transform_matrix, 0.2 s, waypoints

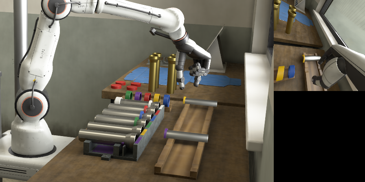R 579 330 122, 3 1 -100, 62 79 3, 34, tips 21 28 177, 21 105 178, 9 62 105, -14 57 94, -30 55 84. Camera 750 -1450 495, -20 95 -23, 97 22 5
matrix: -0.786 0.618 0.026 0.579 0.619 0.786 0.015 0.330 -0.011 0.028 -1.000 0.122; gripper: 0.034; thumb: 0.021 0.028 0.177; index: 0.021 0.105 0.178; middle: 0.009 0.062 0.105; ring: -0.014 0.057 0.094; little: -0.030 0.055 0.084

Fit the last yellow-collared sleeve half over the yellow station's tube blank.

matrix: -0.964 0.266 0.008 0.603 0.267 0.963 0.033 0.392 0.001 0.034 -0.999 0.112; thumb: 0.022 0.028 0.177; ring: -0.014 0.057 0.093; little: -0.030 0.056 0.084
